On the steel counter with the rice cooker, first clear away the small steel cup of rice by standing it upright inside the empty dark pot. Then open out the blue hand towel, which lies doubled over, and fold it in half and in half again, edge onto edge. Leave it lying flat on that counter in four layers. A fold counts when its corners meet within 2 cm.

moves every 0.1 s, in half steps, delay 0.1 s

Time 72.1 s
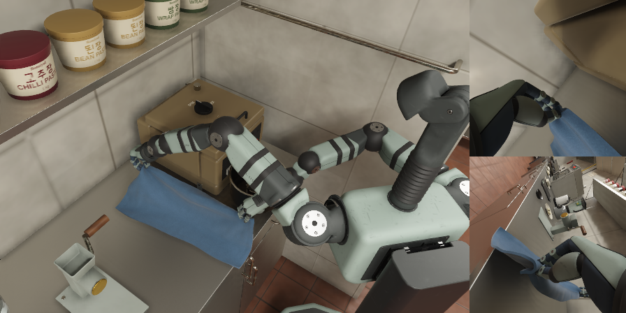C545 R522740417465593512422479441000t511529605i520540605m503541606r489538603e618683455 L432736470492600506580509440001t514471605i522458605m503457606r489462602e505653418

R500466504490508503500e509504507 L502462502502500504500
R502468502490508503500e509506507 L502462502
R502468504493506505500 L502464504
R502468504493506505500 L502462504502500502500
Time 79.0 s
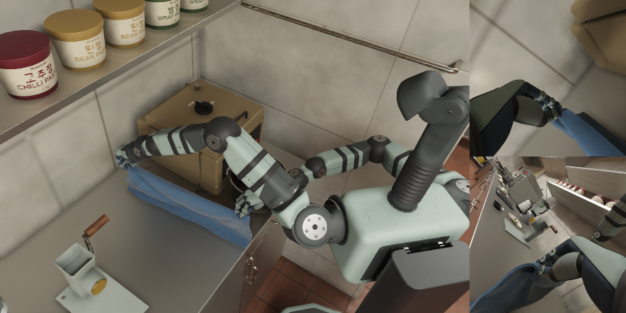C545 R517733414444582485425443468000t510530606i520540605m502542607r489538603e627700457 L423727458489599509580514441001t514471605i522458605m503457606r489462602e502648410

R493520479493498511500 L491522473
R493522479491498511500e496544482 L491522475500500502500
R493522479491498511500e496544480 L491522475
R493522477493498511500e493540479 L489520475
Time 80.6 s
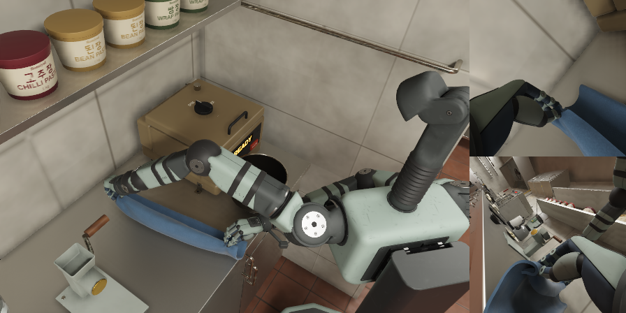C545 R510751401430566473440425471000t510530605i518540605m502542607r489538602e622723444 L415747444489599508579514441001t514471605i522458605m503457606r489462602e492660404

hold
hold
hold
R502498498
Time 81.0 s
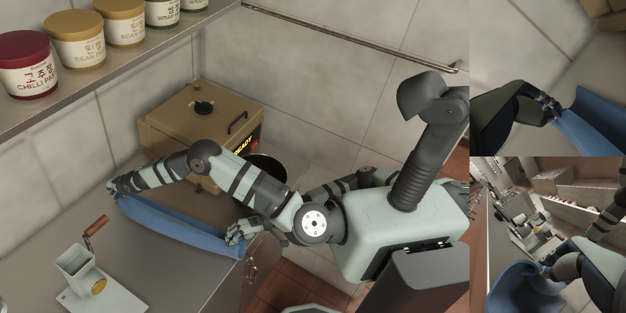C545 R510752402432568474438427470000t510530605i518540605m502542607r489538602e623721445 L415748445489599509579514441001t514471605i522458605m503457606r489462602e492661405

hold
hold
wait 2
R501494496 L501484492
R499490494498500502500 L496472484500498500500
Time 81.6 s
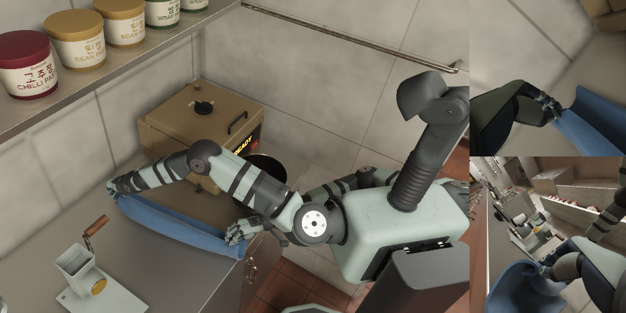C545 R510752402432568474438427470000t510530605i518540605m502542607r489538603e622721445 L415748445489599508579514441001t514471605i522458605m503457606r489462602e492661405

R499486492496500502500 L496466480500496500500
R499488492496500502500 L495468478500496500500
R501488492496500502500 L495470476500496500500
R501488494497500504500 L493474475500494500500
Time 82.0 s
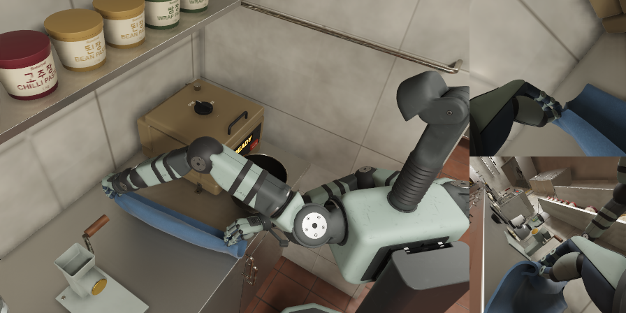C545 R509749400431567472440426471000t510530605i518540605m502542607r489538603e622721444 L414741441489599508581514443001t514471605i522458605m503457606r489462602e493657403

R499490494497500504500 L493476473500492500500
R499490494496500502500 L494478470500492500500
R501490494494500503500 L494480468500492500500
R501492496495500505500 L492484469500490500500
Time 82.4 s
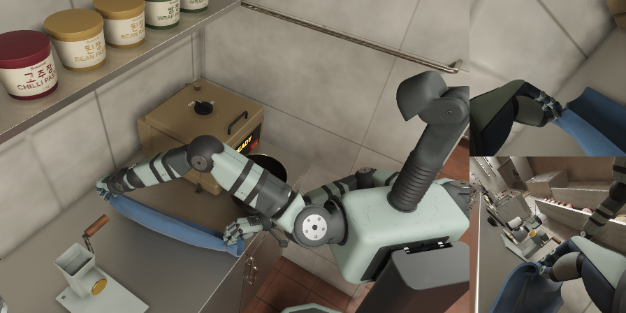C545 R509747399430564470441424474000t510530605i518540605m502542607r489538603e622722444 L411737435488599508584514447001t514471605i522458605m503457606r489462602e493654400

R502496498 L495494472500492500500
L498506482500494500500
R504504498 L499518492
R504510500502500500500 L502528498
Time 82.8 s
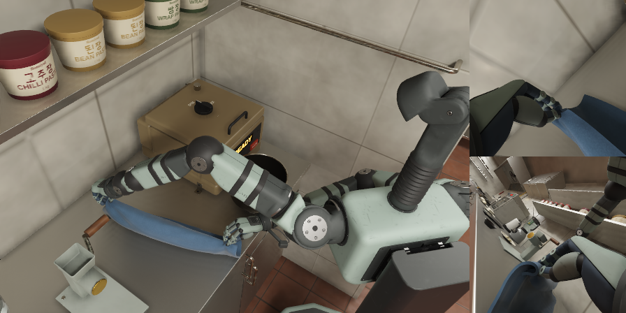C545 R509747399428563469443422475000t510530605i518540605m502542607r489538603e622723443 L410738431488599507587514452001t514471605i522458605m503457606r489462602e492654399

R504512501504500500500e499508492 L502532502
R504512501506500497500 L502532504
R507512505507498495500 L507528511500500500500
R509512511511498493500 L512524517498500498500
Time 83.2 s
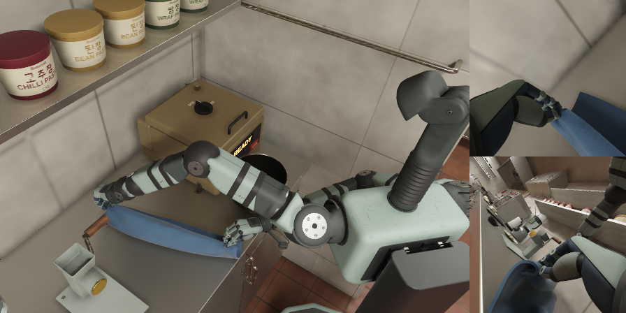C545 R509750400429565471441424473000t510530605i518540605m502542607r489538602e622724443 L410744432488599507587514452001t514471605i522458605m503457606r489462602e491657399

R512512515515496490500 L515518522498500496500
R510510515515496490500 L515512520
R507504509 L510506513500500498500
R504500501
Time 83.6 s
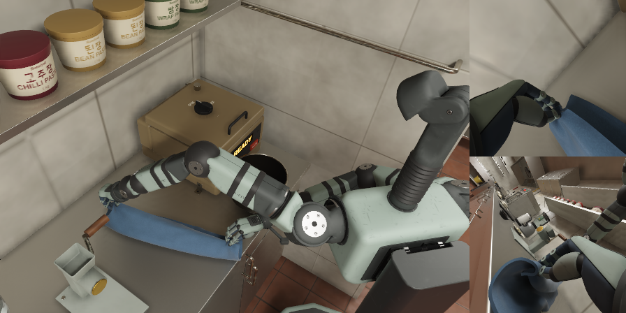C545 R511753403435572476437431464000t510530605i518540605m502542607r489538602e622719446 L412749436490599505587511452001t514471605i522458605m503457606r489462602e491661403

hold
hold
hold
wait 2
R502484498 L502482498
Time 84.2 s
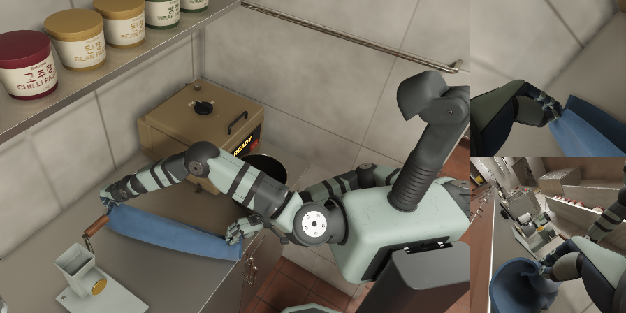C545 R511753403435572476437431464000t510530605i518540605m502542607r489538602e622719446 L412749436491599505587511452001t514471605i522458605m503457606r489462602e491661403

R501468496498502498500 L500468498500502502500
R503462496 L502460498502504504500
R504464498498502498500 L502460498
R502464498498502500500 L502462500500502504500
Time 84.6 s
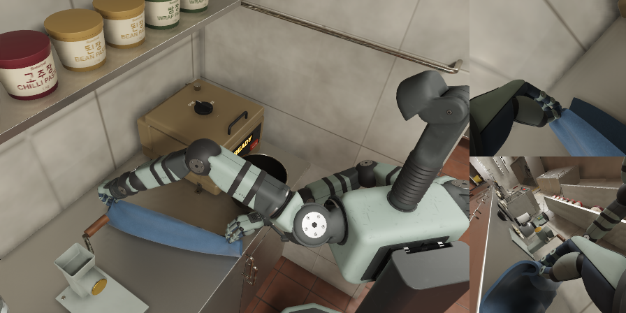C545 R511747403435572476436431466000t510530605i518540605m502542607r489538603e622715448 L412743436489599507586513451001t514471605i522458605m503457606r489462602e492656401

R502462498498502500500 L502462502
R502464500498502498500e499490506 L502462500500502502500
R504464498500504498500 L502462500
R504464498 L502462502500504500500
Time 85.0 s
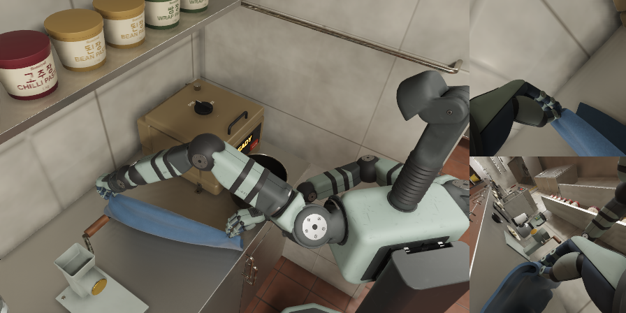C545 R511740403435572475435431468000t510530605i518540605m502542607r489538603e622713450 L411736437488599507585514450001t514471605i522458605m503457606r489462602e494653401

R504464500 L505460505
R504466501500502498500 L505462507
R504464503502502498500 L507462507500502500500
R507466505502502498500 L509462509
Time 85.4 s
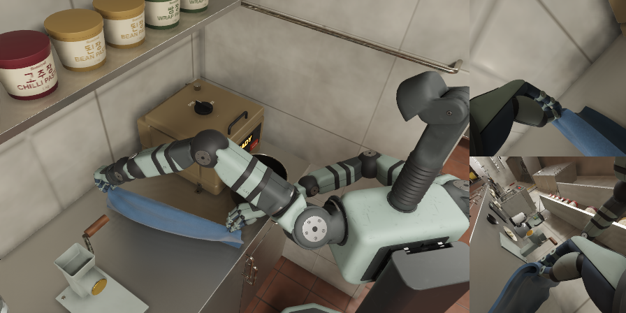C545 R511733403436573477434432469000t509530605i518540605m502542607r489538602e622709452 L412728438488599507585514448001t514471605i522458605m503457606r489462602e496649400

R507466505501502496500 L509464511502502500500
R507466505503502496500 L510466513500502500500
R507468507503502496500 L510466513500502500500
R507470509503502496500e501480506 L512468515500502500500
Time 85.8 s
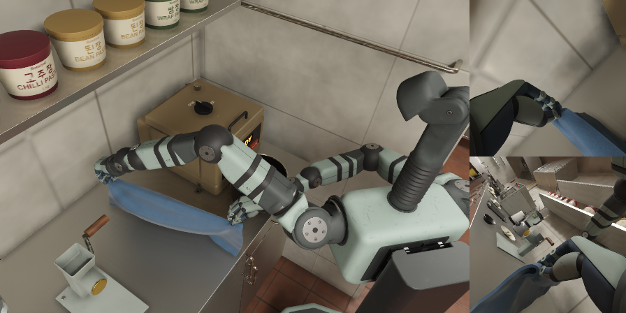C545 R512726404438575479431434468000t509530605i518540605m502542607r489538603e622703454 L413721441488599507584514447001t514471605i522458605m503457606r489462602e498645400

R509472509503502496500 L512470519500504502500
R509474511503502494500 L515472522
R510478513505502493500 L515474522500504500500
R512482513505500493500 L517478524
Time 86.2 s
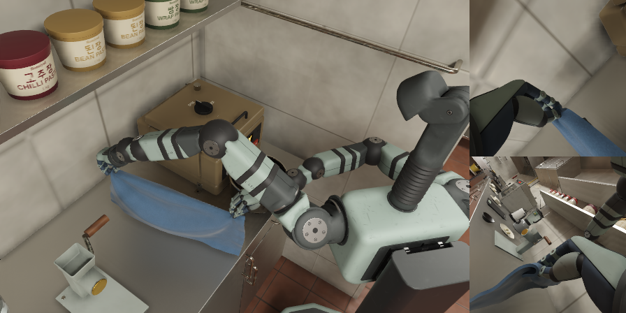C545 R513720407440578482428438468000t509530605i518540605m502542607r489538602e623698456 L415715445488599508583514445001t514471605i522458605m503457606r489462602e501642402

R512484515505500493500 L517482526500502500500
R512486517507502493500 L518484528500504500500
R512488517507502493500 L518486530
R512488517507500493500 L518488528
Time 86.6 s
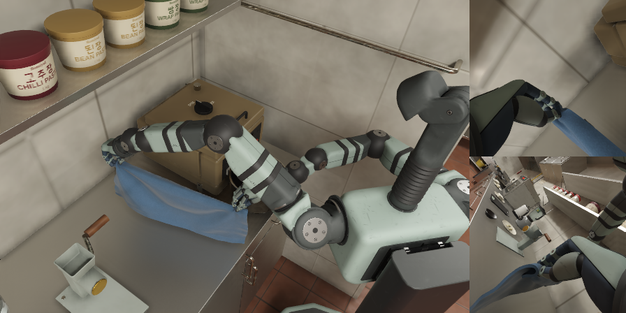C545 R515717411444582486425443466000t509530605i518540605m502542607r489538603e624692457 L418711451488599508581514443001t514471605i522458605m503457606r489462602e503640404

R512490519507500493500 L520490530500502500500
R514494518505500493500 L520490530500504500500
R514494518505500493500 L520492530502504500500
R512494517505502493500 L520494530502504500500
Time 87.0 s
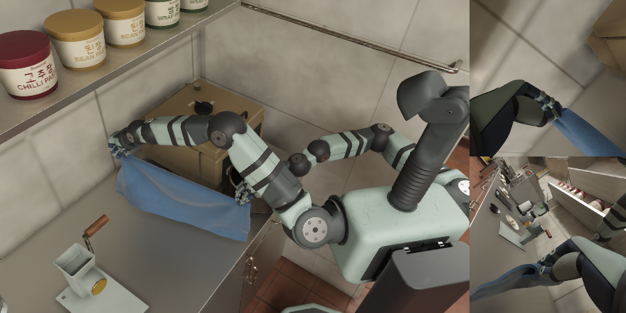C545 R517716415449585490422449464000t509530605i518540605m502542607r489538602e625686459 L422710457489599508580514442001t514471605i522458605m503457606r489462602e505640407

R512496519507502493500 L520496530500504502500
R514500518505500493500 L518498528
R514500518505500493500 L520498530500504500500
R514500518505502493500 L520498530500504500500
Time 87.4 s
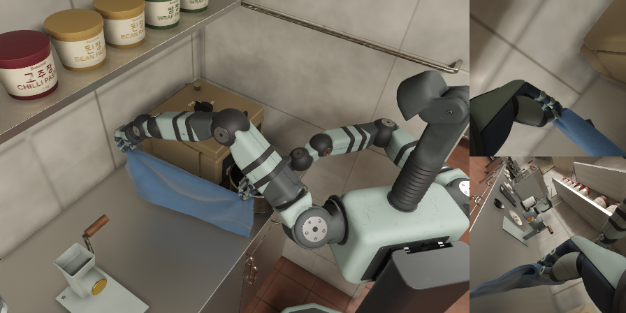C545 R520716420454588494419455462000t509530605i518540605m502542607r489538602e627682460 L426709465489599509579514440001t514471605i522458605m503457606r489462602e507641410

R514500518505502493500 L520500530500504500500
R514500518505500495500 L520502528500504500500
R515502520505500495500e506500503 L520502528500504500500
R515504520503502494500e506502503 L520504530500504500500
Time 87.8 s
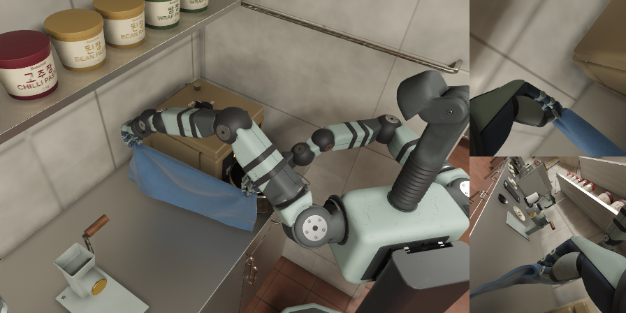C545 R523716425458591498417460461000t509530606i518540605m502542607r489538603e629679461 L429710472489599509577514437001t514471605i522458605m503457606r489462602e509642414

R512506517503502494500e504496501 L518504528502504500500
R509504509 L512504515502504500500
L506500503
hold
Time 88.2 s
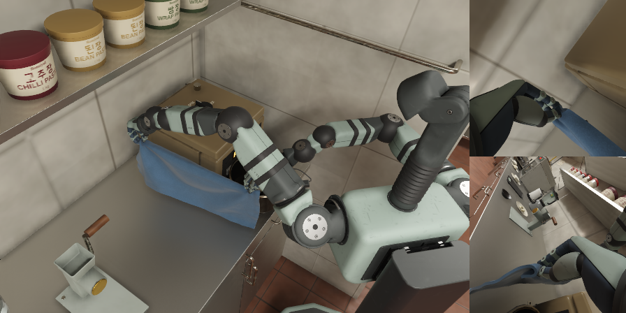C545 R525718428461592500415464461000t509530606i518540605m502542607r489538602e630679461 L432712477490599509575514435001t514471605i522458605m503457606r489462602e509643415

hold
hold
hold
hold
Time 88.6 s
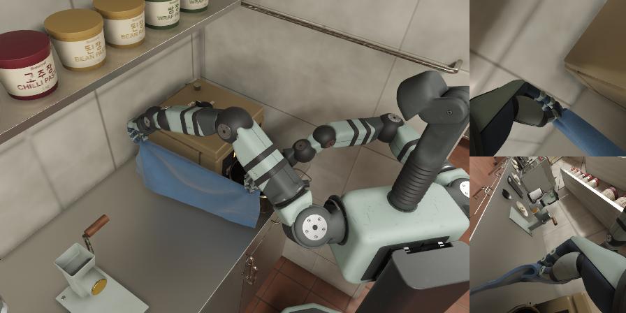C545 R525717428461592500415464461000t509530606i518540605m502542607r489538602e630679461 L432711477490599510575514435001t514471605i522458605m503457606r489462602e509643415

hold
L501498496
hold
L504498498
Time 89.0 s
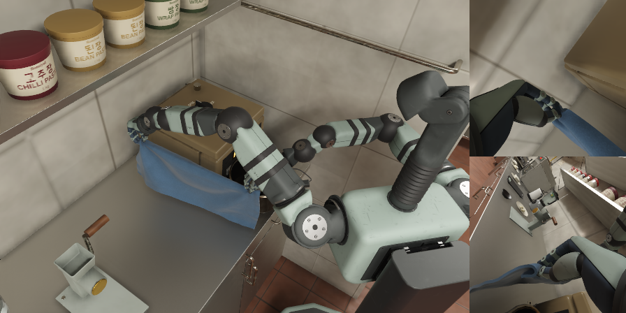C545 R525717428461592500415464461000t509530606i518540605m502542607r489538602e630679461 L432711477490599510575514435001t514471605i522458605m503457606r489462602e509643415

hold
hold
hold
hold
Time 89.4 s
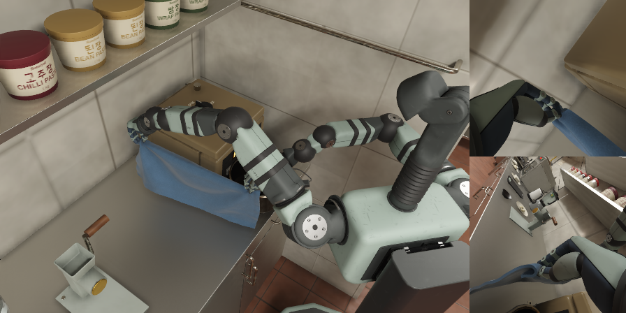C545 R525717428461592500415464461000t509530606i518540605m502542607r489538602e630679461 L432712477490599510575514435001t514471605i522458605m503457606r489462602e509643415

hold
hold
hold
hold
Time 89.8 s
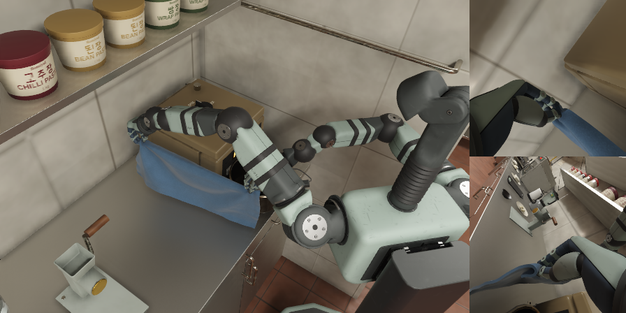C545 R525717428461592500415464461000t509530606i518540605m502542607r489538602e630679461 L432712477490599510575514435001t514471605i522458605m503457606r489462602e509643415

hold
hold
hold
hold
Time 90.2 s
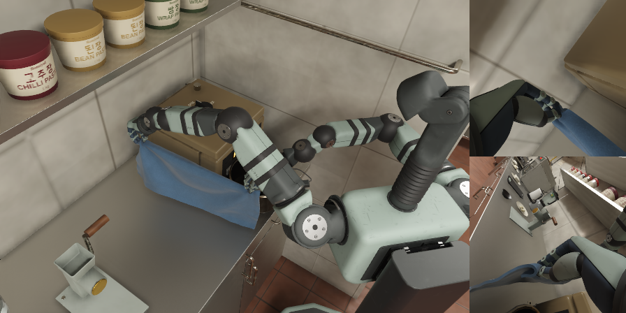C545 R525717428461592500415464461000t509530606i518540605m502542607r489538602e630679461 L432712477490599510575514435001t514471605i522458605m503457606r489462602e509643415

hold
hold
hold
hold
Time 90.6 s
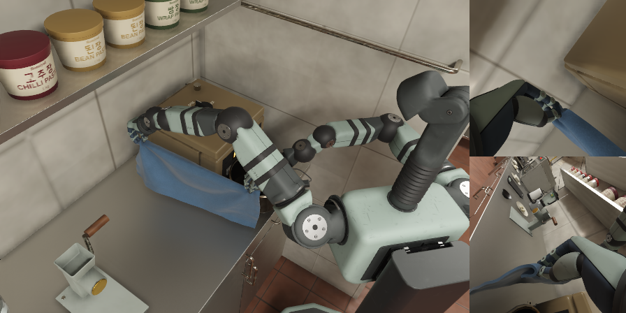C545 R525717428461592500415464461000t509530606i518540605m502542607r489538603e630679461 L432712477490599510575514435001t514471605i522458605m503457606r489462602e509643415

hold
hold
hold
hold
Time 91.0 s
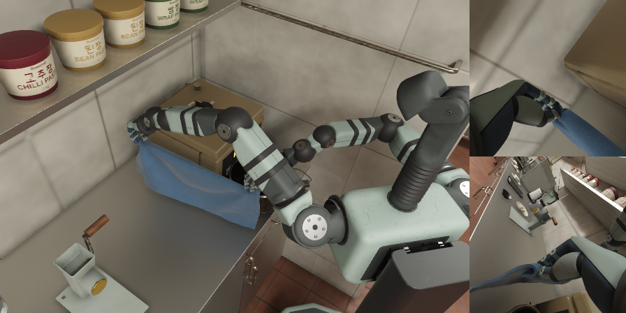C545 R525717428461592500415464461000t509530606i518540605m502542607r489538602e630679461 L432712477490599510575514435001t514471605i522458605m503457606r489462602e509643415

hold
hold
hold
hold
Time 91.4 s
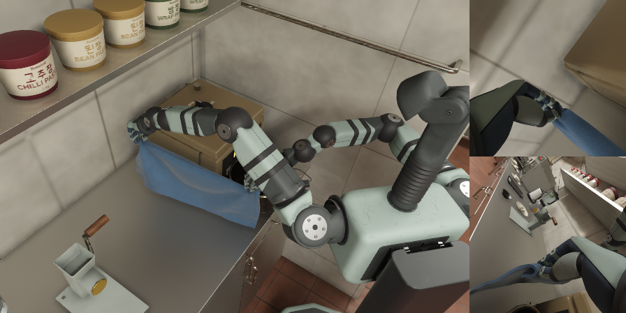C545 R525717428461592500415464461000t509530606i518540605m502542607r489538602e630679461 L432712477490599510575514435001t514471605i522458605m503457606r489462602e509643415

hold
hold
hold
hold
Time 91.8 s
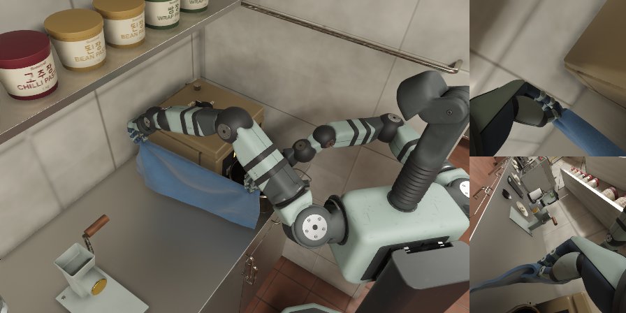C545 R525717428461592500415464461000t509530606i518540605m502542607r489538603e630679461 L432712477490599510575514435001t514471605i522458605m503457606r489462602e509643415

hold
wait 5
R502500498 L502500498
R502514498498500502500 L501514496500498502500
R501530496 L499528492500496502500
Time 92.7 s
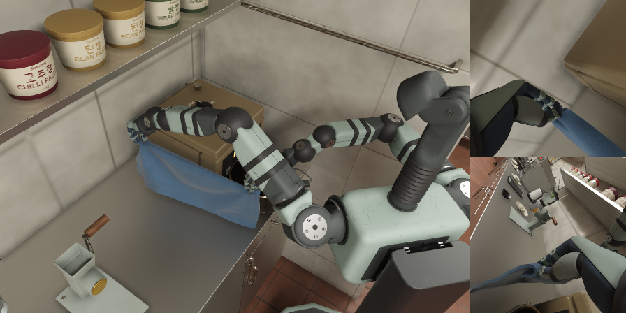C545 R525717428461592500415464461000t509530606i518540605m502542607r489538602e630679461 L432712477490599510575514435001t514471605i522458605m503457606r489462602e509643415

R501534492497498504500 L498532486500494500500
R499530488495498505500 L496530480500494500500
R496522482493500507500 L491522475500496500500
R493514479493500509500 L488514467500496500500
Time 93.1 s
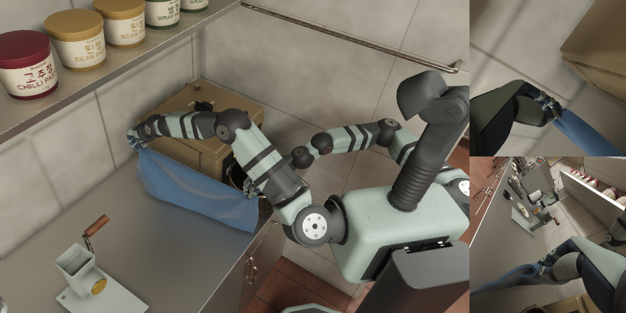C545 R524724427458591497417460461000t509530606i518540605m502542607r489538603e630685461 L431718475489599509577514438001t514471605i522458605m503457606r489462602e508646416

R491508475495500509500 L485508464500496500500
R491504475495500507500 L485504464500496500500
R491504473493500507500 L486504466
R491506473493500509500 L486504466500498502500
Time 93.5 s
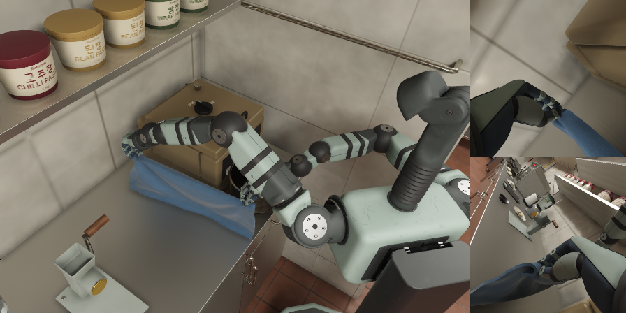C545 R521727422453588493419454463000t509530605i518540605m502542607r489538602e629690460 L427721468489599509579514440001t514471605i522458605m503457606r489462602e506646414

R491508475493500509500 L486506466500496502500
R491508475493500509500e493538489 L486508466
R491510475493500511500e495540489 L486510466500498500500
R491514473491500511500e492538487 L486514467500496500500
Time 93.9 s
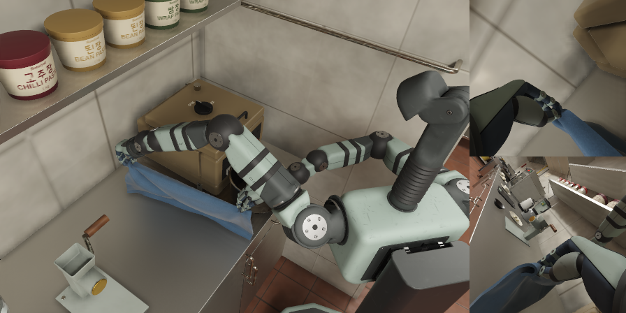C545 R518728417448584488422447466000t509530605i518540605m502542607r489538602e628696459 L423723461488599509580514442001t514471605i522458605m503457606r489462602e503646411

R491518473491498509500e492538485 L488518469
R491520475491498511500 L488522471500498500500
R491522475491498511500 L491522473500498500500
R491524475491498511500 L491522473500496500500
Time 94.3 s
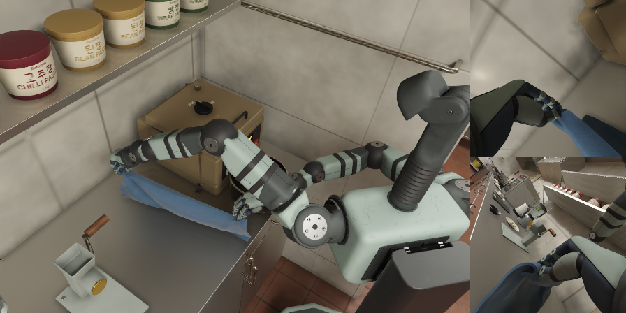C545 R515732411441579482427439469000t509530605i518540605m502542607r489538603e626705456 L420728454488599508581514444001t514471605i522458605m503457606r489462602e500648409

R491522475491498511500 L488522471
R491524473491496511500 L488522471500498500500
R491524475492498513500 L488522471500496502500
R491524473492498513500 L488522471
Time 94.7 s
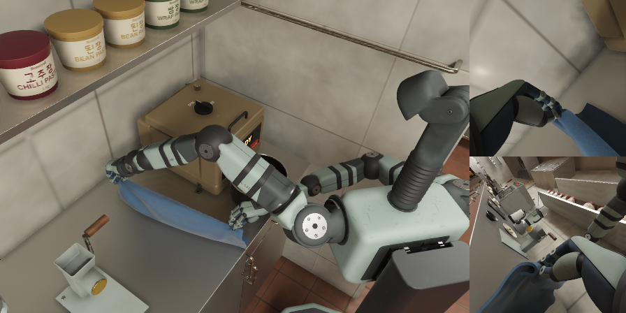C545 R512737406436573476433431472000t509530605i518540605m502542607r489538603e625713451 L417733449489599508582514445001t514471605i522458605m503457606r489462602e497651407

R491524475492498513500m502490495 L491522473500498500500
R491526477494498513500 L491524475500498500500
R496530482495496509500 L494528481500498500500
R499530488499496506500 L497530488500498500500
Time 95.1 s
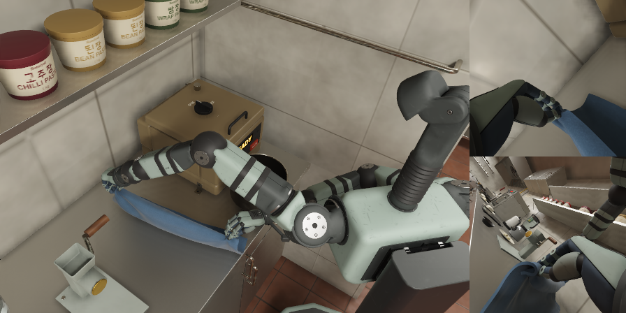C545 R509743400429564471441423475000t510530605i518540605m505543607r489538602e623722444 L413740443488599508584514447001t514471605i522458605m503457606r489462602e494656405

R502528500506496499500 L504526500500498498500
R507522507513496494500 L509522511498500496500
R509516511517496490500e497484510 L512518517
R509512511515496490500e497484510 L512514517498500498500
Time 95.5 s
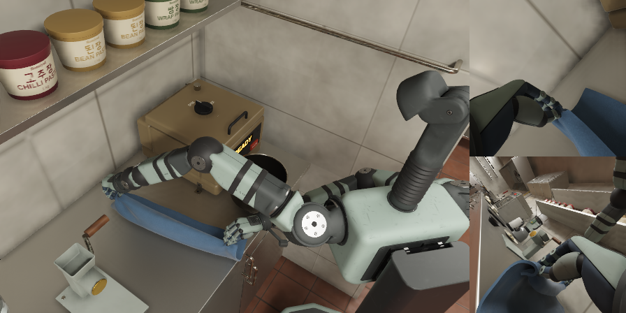C545 R509749400430566471441425470000t510530605i518540605m505543607r489538602e622721444 L413745443490599507584512448001t514471605i522458605m503457606r489462602e493660406

R507504507509498495500 L509506507
R504500501
hold
hold
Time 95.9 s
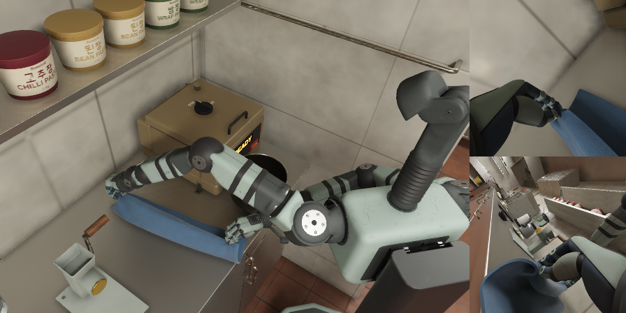C545 R510751402434571475438430464000t510530606i518540605m505543607r489538602e622719446 L415747446491599506584511448001t514471605i522458605m503457606r489462602e493661407

hold
hold
R504500503506496497500 L506500503500498498500
R507500507513494492500 L509500507
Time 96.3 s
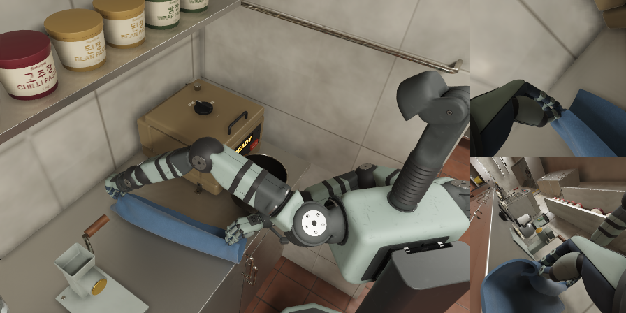C545 R510751402434571475438430464000t510530606i518540605m505543607r489538602e622719446 L415747446491599506585511448001t514471605i522458605m503457606r489462602e493661407

R507500509517494492500 L511500509
R507500511517494492500 L511502507500498500500
R509502511515492492500 L511504507
R509502509515492492500 L511504507498498498500
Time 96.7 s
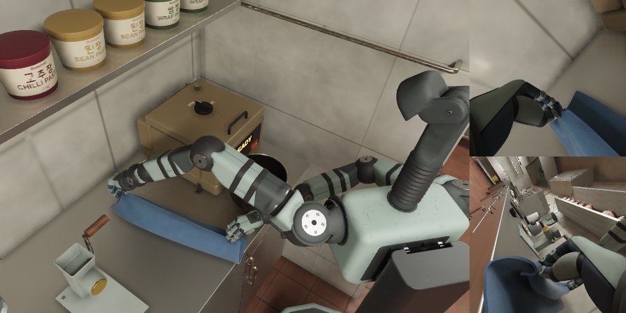C545 R512752405440578481436439453000t510530606i518540605m505542607r489538602e621713449 L416748448491599505585510449001t514471605i522458605m503457606r489462602e494661409

R507502509517494494500 L511502507498498498500
R505502511517494494500t504523491 L509502507500498498500
R507502511517494492500 L509502507500498498500
R507502511517496492500 L509504509500498500500
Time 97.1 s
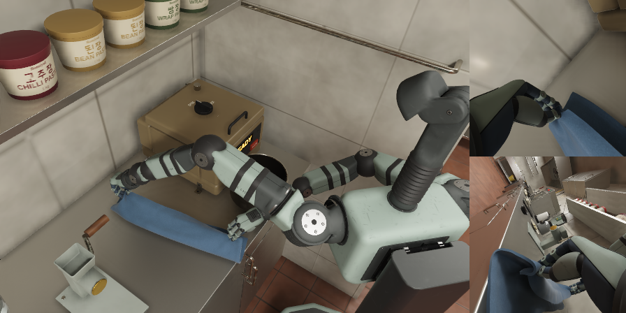C545 R513753408445583488436449443000t510529606i518540605m505542607r489538602e619707450 L418750450493600504586508450001t514471605i522458605m503457606r489462602e495662410

R507502509517496494500 L509504511500498500500
R507502511517496494500 L509504509500496498500
R509504511517496494500 L509502509
R509504511517498494500 L509504509
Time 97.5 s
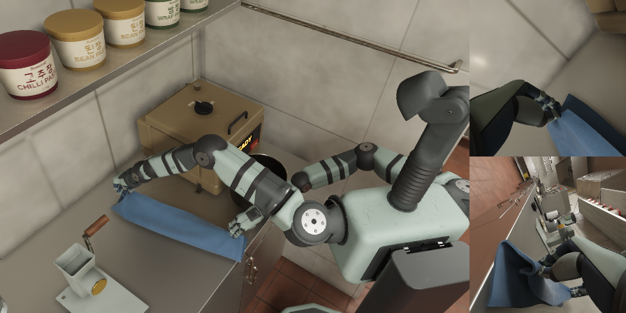C545 R514754411450586497435460435000t510529606i518540605m505542607r489538602e617701451 L419751452494600504587507452001t514471605i522458605m503457606r489462602e496663412

R507504511518498496500 L507504511498498500500
R507504511518498496500 L507504511498498498500
R507504511517498494500 L507506511
R508504513519498494500e489484495 L507506511500498498500
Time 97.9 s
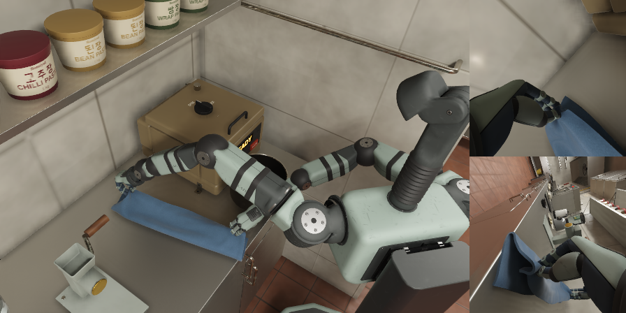C545 R516755414453588508435471430000t510529606i518540605m505542607r489538602e616696451 L420753455495600503588506453001t514471605i522458605m503457606r489462602e496665414

R508506513520498496500 L507506511
R507506511518498496500 L507506511500498500500
R507506511518498496500 L507506511500498500500
R508506513520498496500 L507506511500498498500
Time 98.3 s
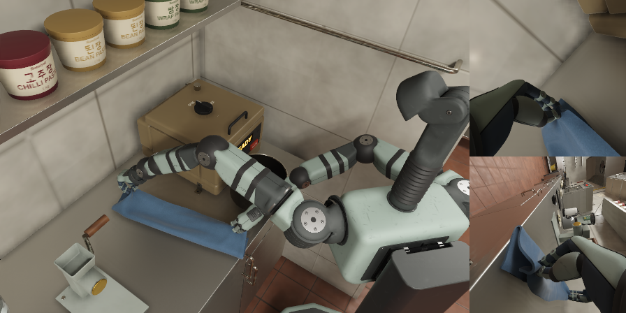C545 R517757417456588519435484426000t510529606i518540605m505542607r489538602e614692451 L421755458495600502589505454001t514471605i522459605m503457606r489462602e497667415

R508506513520498496500 L505506511
R507506511518498496500e491496493 L505506511
L505504507500500500500
R504500501504500500500
